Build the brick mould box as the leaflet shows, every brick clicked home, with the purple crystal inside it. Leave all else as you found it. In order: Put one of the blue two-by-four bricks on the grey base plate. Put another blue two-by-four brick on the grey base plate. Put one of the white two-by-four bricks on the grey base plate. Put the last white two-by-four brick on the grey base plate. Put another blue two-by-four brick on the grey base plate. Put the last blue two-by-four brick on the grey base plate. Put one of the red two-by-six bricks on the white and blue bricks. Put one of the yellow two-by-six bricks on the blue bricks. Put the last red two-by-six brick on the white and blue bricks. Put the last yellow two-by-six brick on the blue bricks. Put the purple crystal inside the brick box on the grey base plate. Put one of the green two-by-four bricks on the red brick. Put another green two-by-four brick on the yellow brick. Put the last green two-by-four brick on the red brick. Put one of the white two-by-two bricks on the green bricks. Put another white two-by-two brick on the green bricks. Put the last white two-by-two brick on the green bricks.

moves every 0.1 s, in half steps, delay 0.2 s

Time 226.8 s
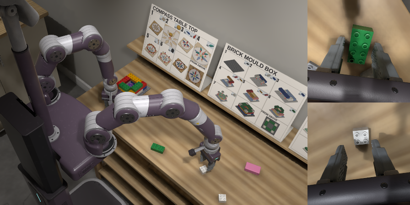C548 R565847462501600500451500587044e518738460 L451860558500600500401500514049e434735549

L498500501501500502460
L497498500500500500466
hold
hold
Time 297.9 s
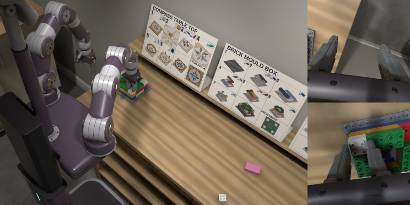C548 R476844579500600499426501567031e464743527 L416833603500600500416500554071e401717568

R500498497500500500477
hold
hold
hold
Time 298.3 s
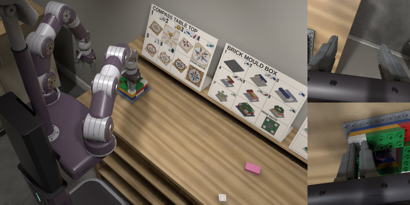C548 R476844579500600499426501567006e464743527 L416833603500600500416500554071e401717568

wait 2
R500500497
hold
R500502497
R499504498
hold
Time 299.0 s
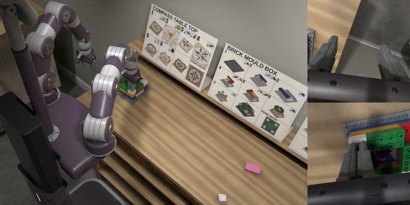C548 R476844579500600499426501567006e464743527 L416833603500600500416500554071e401717568

hold
R500502497
R500506497
R500510497
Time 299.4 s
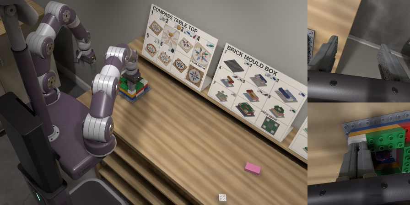C548 R476845579500600499426501567006e464743527 L416833603500600500416500554071e401717568

R500514497
R500516497
R500512497
R500514497
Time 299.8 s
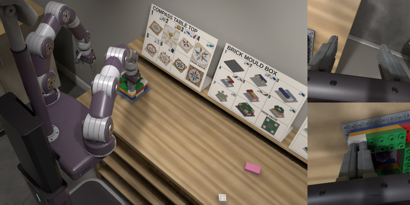C548 R476845579500600499426501567006e465744527 L416833603500600500416500554071e401717568

R500516497
hold
R500518497
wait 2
R500500497
hold
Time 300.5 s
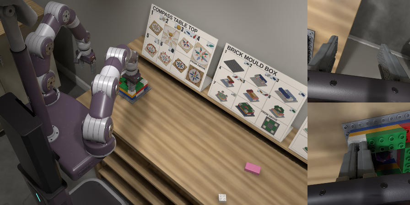C548 R476846579500600500426500567006e465745527 L416833603500600500416500554071e401717568

R500492497
R499486496
R499486496
hold
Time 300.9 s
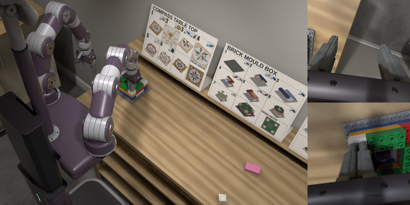C548 R476845579500600499426501567006e465744527 L416833603500600500416500554071e401717568

hold
R499498498
R500496497502500499536
R502484493
R506474485
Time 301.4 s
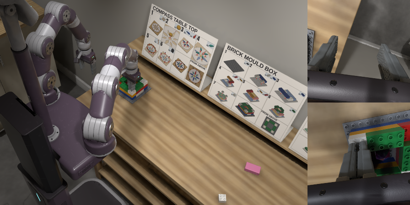C548 R476844579500600499426501567006e464743527 L416833603500600500416500554071e401717568

R521478464
R536490442
R546498425498502501500
R551502419498506501500
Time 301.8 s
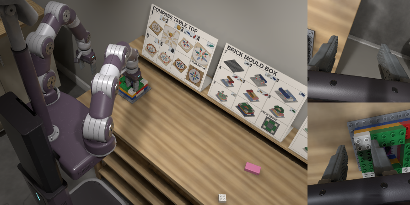C548 R479840574501600500426501567042e467736522 L416833603500600500416501554071e401717568

R553502417500510500500
R553502417500512500500
R553502417500514500500
R553504414499516498500
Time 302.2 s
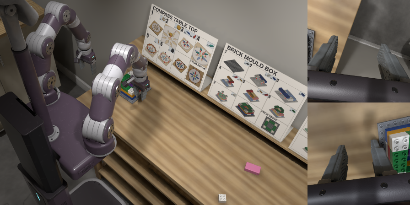C548 R489840560500600500429500570042e472731516 L416833603500600500416501554071e401717568

R553506414497516500500
R553506417498514501500
R554504416500514500500
R557500416499514498500
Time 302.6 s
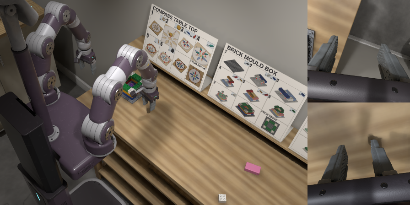C548 R501841543500600500437500577042e480727508 L416833603500600500416501554071e401717568

R557502416499516498500
R556506418499516498500
R556506418499514498500
R553504414499514498500
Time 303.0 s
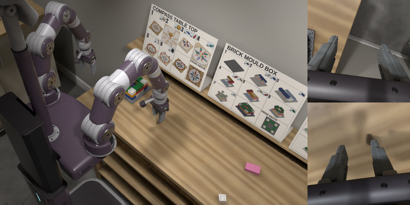C548 R514842523500600501447499585042e491725496 L416833603500600500416501554071e401717568

R553502414499514498500
R554502416499516498500
R554502416497516500500
R554502416497514500500
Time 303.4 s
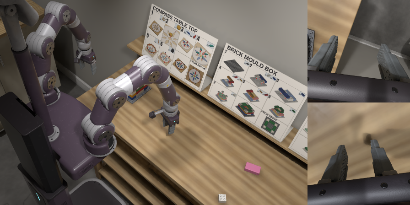C548 R525843508500600501454499589042e497725488 L416833603500600500416500554071e401717568

R553504417499514498500
R552504416499516498500
R552504416499516498500
R553504414499514498500
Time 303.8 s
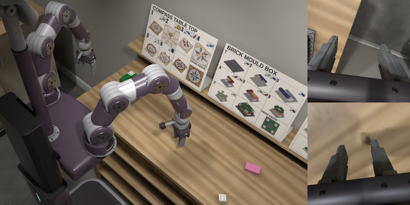C548 R536844491499600501464499593042e504727478 L416833603500600500416500554071e401717568

R556504418499514498500
R555504420499514498500
R555504420499516498500
R554504419499516498500
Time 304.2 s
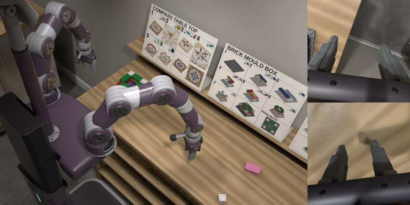C548 R548845473500600501475499597042e510730466 L416833603500600500416500554071e401717568

R554506419499514498500
R554506419499514498500
R556502418499516498500
R554498416499514498500
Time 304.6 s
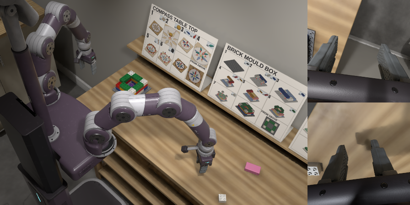C548 R560847457500600501486499599042e516736456 L416833603500600500416500554071e401717568

R554500416499510498500
R554504419
R547510429
R536516445
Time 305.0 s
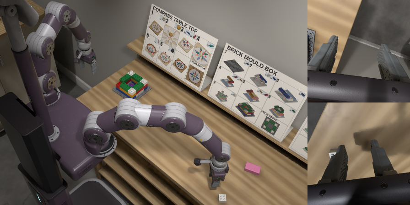C548 R572847439500600501495499600042e520744446 L416833603500600500416500554071e401717568

R522522466
R509524486
R502514496
hold
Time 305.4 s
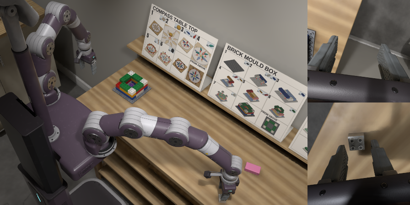C548 R580851428500600501496499600042e524755440 L416833603500600500416500554071e401717568

R497498500
hold
hold
hold
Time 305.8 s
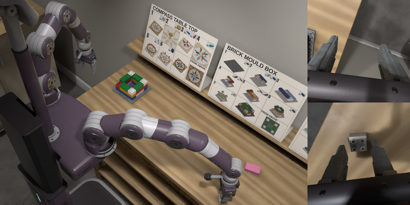C548 R581853427500600501496499600042e524757439 L416833603500600500416500554071e401717568

hold
R497496502
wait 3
R498508497498508501494
R498516497498514501500
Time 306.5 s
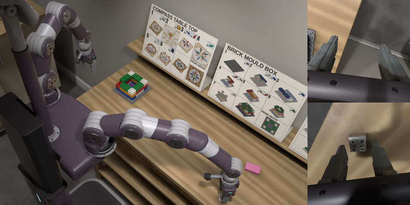C548 R581853427500600501496499600042e524757439 L416833603500600500416500554071e401717568

R496518498500514500500
R497514500500512500500
R497508500500508500500
hold
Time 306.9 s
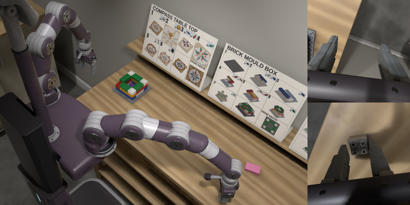C548 R580856427500600500503500600036e525760439 L416833603500600500416500554071e401717568

hold
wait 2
R497496502
hold
R497496500
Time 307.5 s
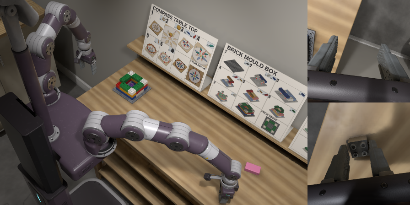C548 R580857427499600500507500600036e525761439 L416833603500600500416500554071e401717568

hold
hold
R497498500500500500496
hold
R498496501500500500496
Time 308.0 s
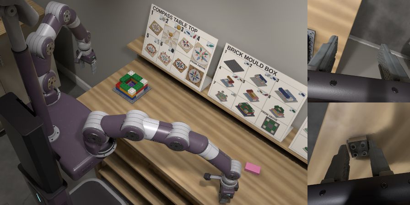C548 R580857427500600500507500600036e525761439 L416833603500600500416500554071e401717568

hold
R497498500500500500496
R497498500
R497498500500500500496
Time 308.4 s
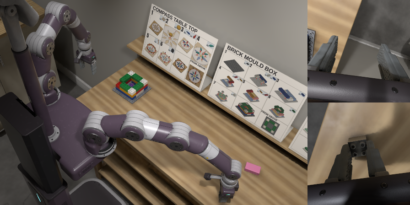C548 R580857427499600500507500600028e525761439 L416833603500600500416500554071e401717568

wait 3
R497494500
R496490501
R497482500
R497478500
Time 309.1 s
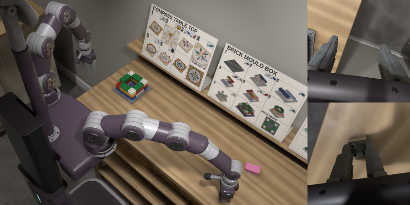C548 R580857427499600500507500600025e525761439 L416833603500600500416500554071e401717568

R497476500
R497478500
R497484500
hold
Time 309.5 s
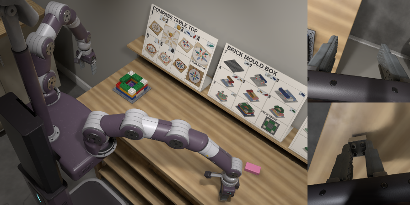C548 R580853427499600500507500600025e524757439 L416833603500600500416500554071e401717568

hold
hold
B500504500
B500516500
B500529500
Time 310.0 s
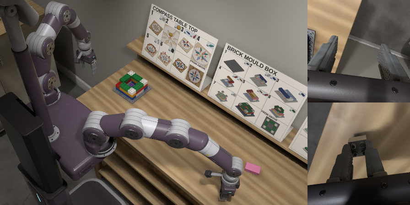C548 R580852427499600500507500600025e524756440 L416833603500600500416500554071e400717568

B500533500
B500525500
hold
hold
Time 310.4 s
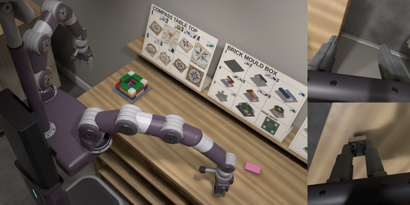C548 R573851434499600500507500600025e517755447 L409833610500600500416500554071e393718575

hold
hold
hold
hold
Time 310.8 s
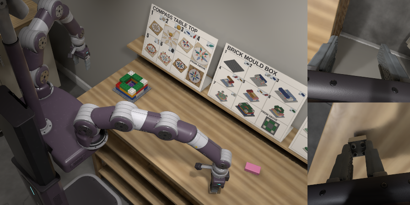C548 R572852435499600500507500600025e515757448 L408833611500600500416500554071e392717576

hold
hold
hold
hold
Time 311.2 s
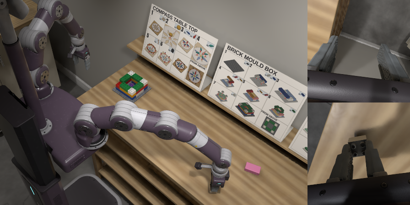C548 R571851436499600500507500600025e515756448 L407833612500600500416501554071e392717577

R494482505
R488466514
R476462531
R462468549
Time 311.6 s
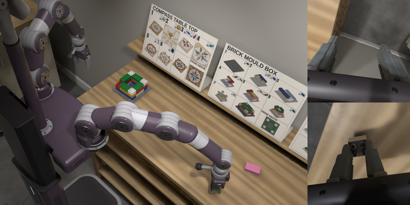C548 R571851436499600500507500600025e515755448 L407833611500600500416500554071e392717576

R452476566501498502500
R446484574501496502500
R441488578501490502500
R441490578501486502500
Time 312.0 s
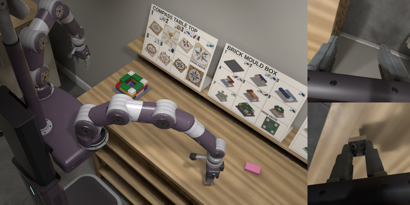C548 R564844445500600500506500600025e511743454 L407833611500600500416500554071e392717576

R442490579501484502500
R440492580501482502500
R442492582501482502500
R442492582501482502500
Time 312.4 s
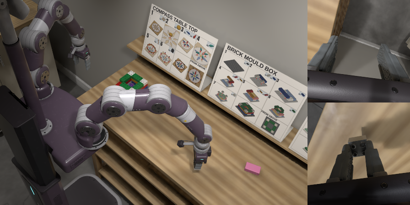C548 R552842462500600500497500600025e506733463 L407833611500600500416500554071e392717576

R442494582501484502500
R442494582500484500500
R442494582500482500500
R444494582503482500500
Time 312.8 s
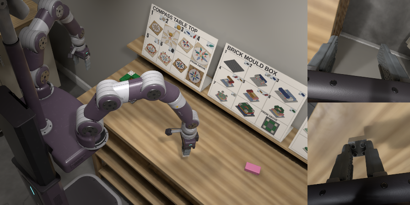C548 R540841479500600499485500599025e500727473 L407833611500600500416500554071e392717576

R443496581503484500500
R443496581501484502500
R440494580501482502500
R442494579501482502500
